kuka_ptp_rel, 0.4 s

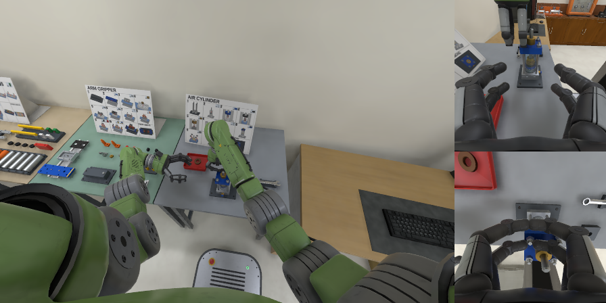R joints -36 17 41 44 134 128 -104, 500 106 151, -1 0 -100, 6 -100 0, 0, tips 18 -7 130, 18 4 129, -18 11 131, -18 -12 131. L joints 39 18 37 14 134 -165 41, 461 259 160, 0 -97 -26, -100 0 0, 72, tips 18 44 147, 18 -44 147, -18 -43 147, -18 44 146. Torso joints 826. Base. Camera 105 13 843, 58 8 -81, 14 -99 0

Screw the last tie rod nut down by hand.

R: PTP_REL {A1 -0.04, A2 -0.31, A3 0.27, A4 0.20, A5 -0.12, A6 0.17, A7 -0.07}
R: GRIP(15.1)
R: SET_thumb({thumb_x 0.0, thumb_y -9.4, thumb_z 3.1})
R: SET_index({index_x 0.0, index_y 13.1, index_z 4.0})
R: SET_middle({middle_x 0.0, middle_y 12.2, middle_z 4.6})
R: SET_ring({ring_x 0.0, ring_y -12.0, ring_z 4.7})
L: PTP_REL {A1 0.04, A2 -0.40, A3 0.60, A4 -0.15, A5 0.15, A6 -0.17, A7 0.13}
L: GRIP(71.9)
